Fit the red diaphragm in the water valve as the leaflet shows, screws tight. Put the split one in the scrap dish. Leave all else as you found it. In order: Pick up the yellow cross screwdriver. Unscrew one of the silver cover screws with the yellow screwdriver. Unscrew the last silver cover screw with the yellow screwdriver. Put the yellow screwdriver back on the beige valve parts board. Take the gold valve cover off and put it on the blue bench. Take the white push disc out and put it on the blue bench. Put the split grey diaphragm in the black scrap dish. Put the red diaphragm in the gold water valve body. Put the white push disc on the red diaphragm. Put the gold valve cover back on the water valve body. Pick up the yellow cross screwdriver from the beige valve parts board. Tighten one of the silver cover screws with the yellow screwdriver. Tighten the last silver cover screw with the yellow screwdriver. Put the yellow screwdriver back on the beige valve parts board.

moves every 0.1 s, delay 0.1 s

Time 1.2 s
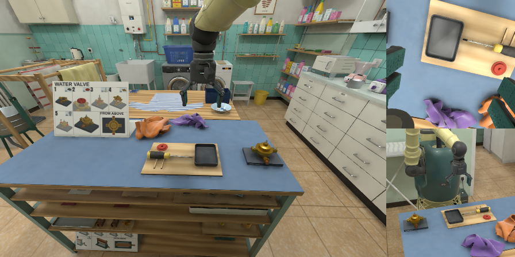C533 R508554374500600500400500509112e552457269

hold
Re509501504
Re523503509
Re532505513
Re534507515
Re533509516
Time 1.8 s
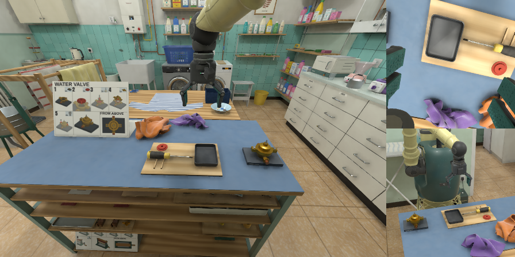C533 R508554374500600500400500509112e560458272

Re533510517
Re532512517
Re531513518
Re531514518
R499500500500500500460e530516519
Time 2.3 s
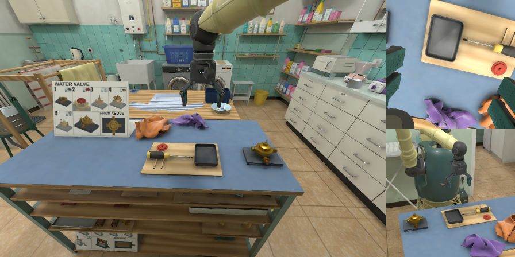C533 R508554374500600500400500509112e577464281

R493505499499494497460e519517523
R484510498499486494460e498512523
R471519498497476489460e472508526
R460526496495466484478e452509531
R454530497492461481500e441514536
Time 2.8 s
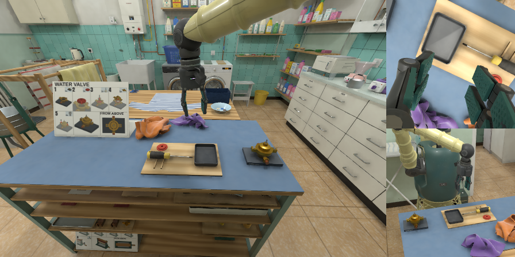C533 R499560373512599499402512483047e580471293

R453531497490460480500e437518536
R452531495487461481500e434523535
R452532494484462481500e433528533
R453532494481464481500e434534531
R455531494479467482500e436538528
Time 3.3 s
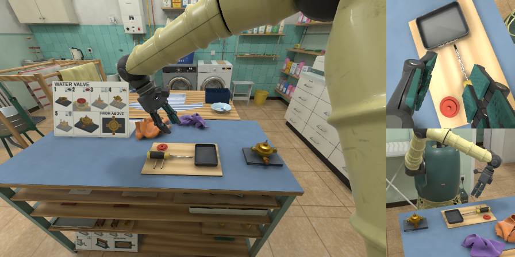C533 R474576371548588498448527419047e546482312

R461528495480472484500e443537522
R466524495482477487500e451534517
R475518497486483490500e467531516
R483512498490489493500e480525514
R491506499494494496500e490515508
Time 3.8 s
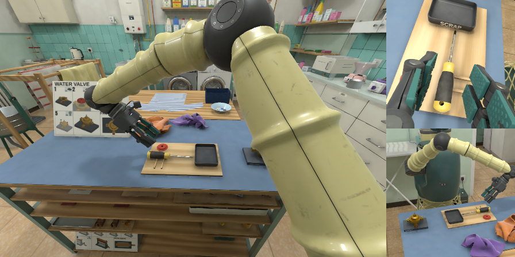C533 R456589369569572497493503400047e519501324

R497502499
hold
hold
R505512500
R508525500
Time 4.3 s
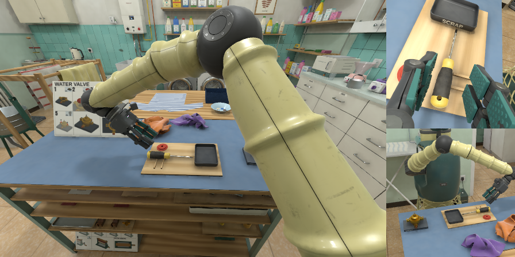C533 R454590369571570497496500400047e516505326

R510534500e504511510
R510536500500499501500e504513511
R507531500e503511509
R504520500e500508505
R501509500e500504503
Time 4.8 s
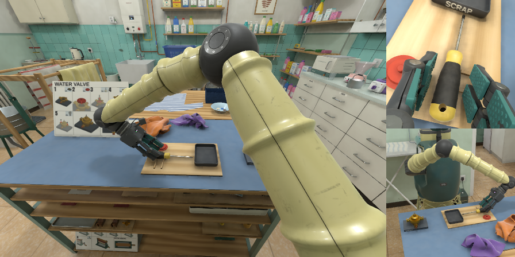C533 R459607369571571498497500400047e517510330

hold
hold
R500500499
hold
hold
R500500500500500500460
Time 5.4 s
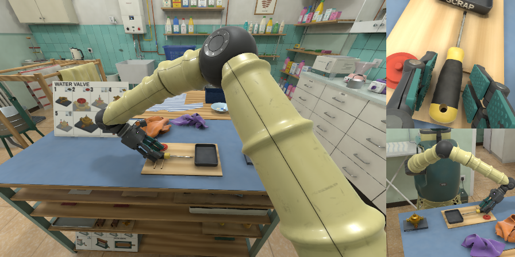C533 R459609369570571498497500400047e517511331

R500500500500500500460
R500500500500500500460
R500500500501500500467
hold
R500500500500500500500
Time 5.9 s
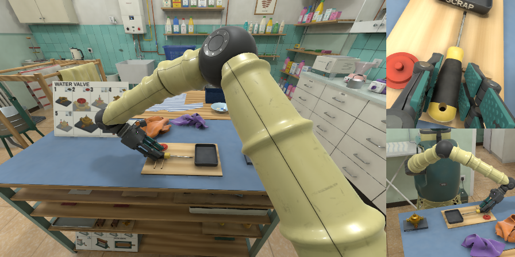C533 R459609369570571498497500400032e517511331

R501494500500500500500
R501482501502501501500
R497468502509504505500e510478488
R490459505519509511500e514467480
R487456507529514518500e520457471
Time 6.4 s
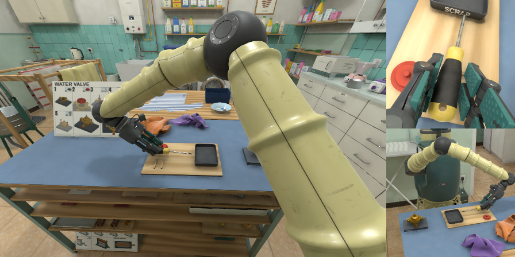C533 R458599369567575502492509401032e519506328

R487457505535518525500e527450463
R492459501537521530500e535447457
R499460498536523533500e542448452
R506464493532522535500e545452450
R511469488527521535500e545456447
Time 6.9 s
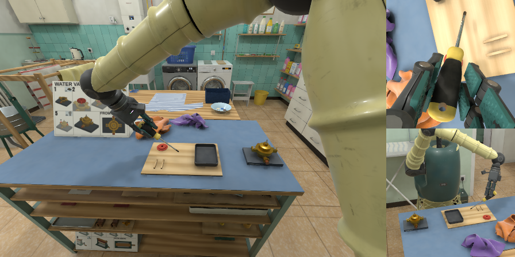C533 R454578371532587537443549434032e534480308

R514476486523519534500e538462446
R516485486519516531500e531470449
R516492486515514529500e522476452
R516497487513512527500e513480456
R515508489511510523500e513490476
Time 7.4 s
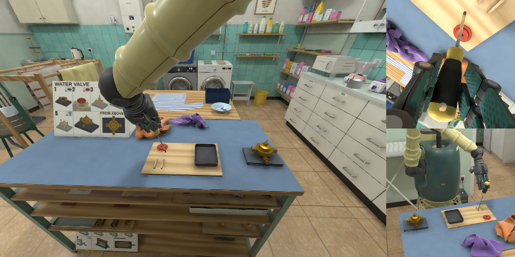C533 R462569364498576565406520473032e552462280

R513520490508508519500e518502503
R508522495504504512500e519509522
R503516497e517512528
R501510493e514510522
R502508489500501500500e511508515
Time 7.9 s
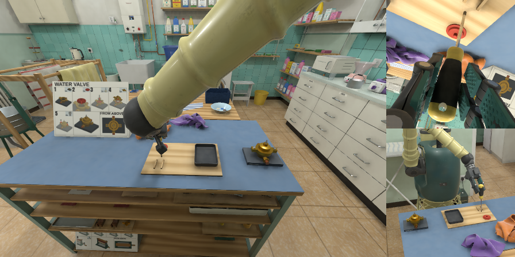C533 R466576360488568573401500483032e560462281

R503508486e513509516
R503509486e515511518
R503510485e510507512
R504510484
R503511485
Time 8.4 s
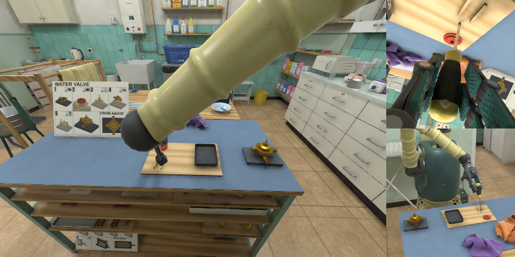C533 R468578352487566574401499483032e567466288

R503511486
R503512487
R503512487
R502511486
R502510486
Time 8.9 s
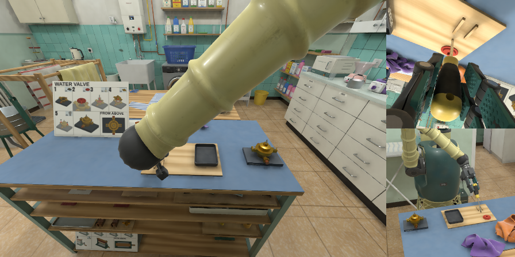C533 R469583344487567574401500483032e565465286

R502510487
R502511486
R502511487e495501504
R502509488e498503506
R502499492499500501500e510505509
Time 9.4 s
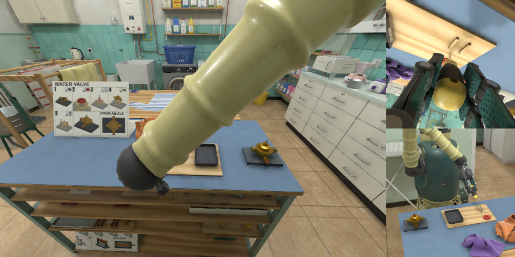C533 R470589337488568573401500484031e562464286

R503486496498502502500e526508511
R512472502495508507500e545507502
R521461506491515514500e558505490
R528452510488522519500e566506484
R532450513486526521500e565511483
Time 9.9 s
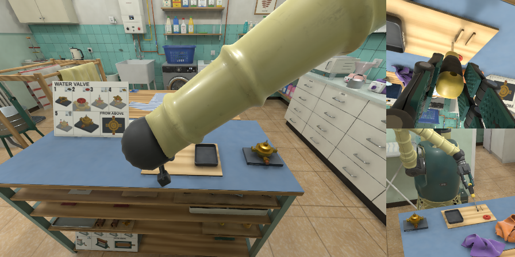C533 R477576337488573568401484500025e579468287

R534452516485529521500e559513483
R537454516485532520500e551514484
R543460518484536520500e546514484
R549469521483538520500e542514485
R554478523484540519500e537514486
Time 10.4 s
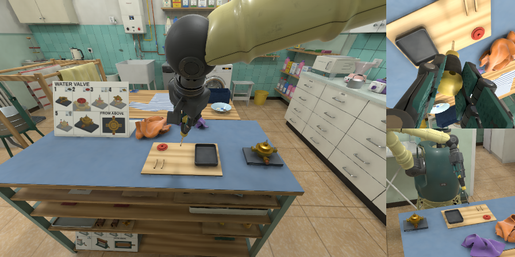C533 R497552345492586550432459560024e610474278

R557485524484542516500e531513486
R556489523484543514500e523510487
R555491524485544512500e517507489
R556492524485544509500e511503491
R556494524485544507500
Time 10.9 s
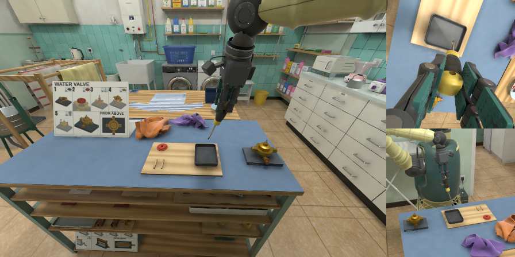C533 R527545357496596527507474596024e626481272

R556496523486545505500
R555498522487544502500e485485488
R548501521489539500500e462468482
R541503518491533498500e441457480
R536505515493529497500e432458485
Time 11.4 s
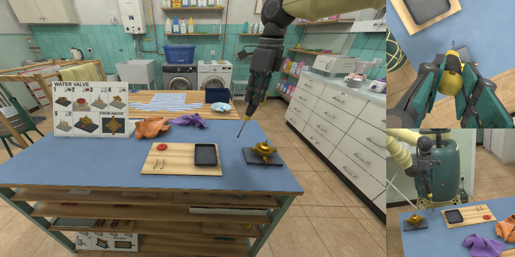C533 R555545368499600503574499567024e621476266

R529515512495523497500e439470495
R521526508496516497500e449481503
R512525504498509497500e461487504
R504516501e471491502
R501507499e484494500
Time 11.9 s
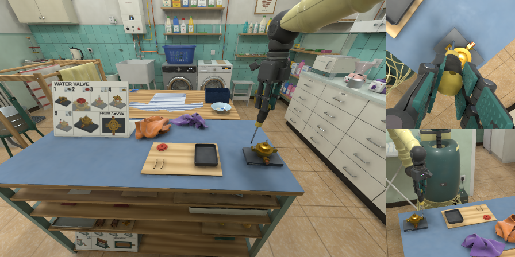C533 R567555373502600495591500541024e595462264

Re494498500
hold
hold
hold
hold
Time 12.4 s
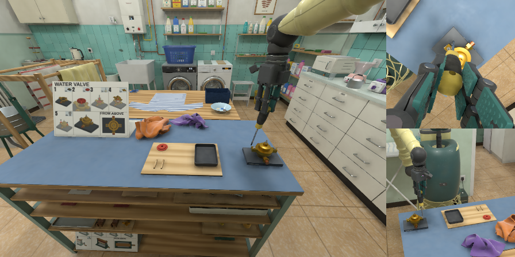C533 R567556373502600495591500541024e590461264

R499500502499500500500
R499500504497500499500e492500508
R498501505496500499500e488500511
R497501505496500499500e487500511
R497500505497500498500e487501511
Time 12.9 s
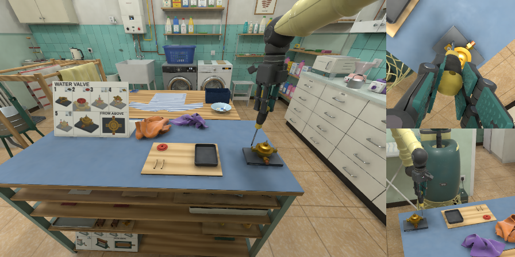C533 R567556374503600491591501541024e588461267

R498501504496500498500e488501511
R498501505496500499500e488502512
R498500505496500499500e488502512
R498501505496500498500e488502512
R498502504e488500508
